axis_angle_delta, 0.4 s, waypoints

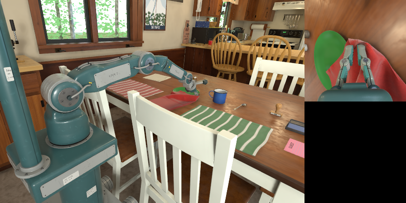R -90 -837 810, -10 -73 -67, -56 60 -57, 7. Base. Camera -585 248 1232, 58 -71 -39, -77 -64 3

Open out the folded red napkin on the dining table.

position: 0.7 1.5 3.0; rotation: 0.55 -0.60 -0.58 2.5; gripper: 2.5
base: 0.0 0.0 0.0
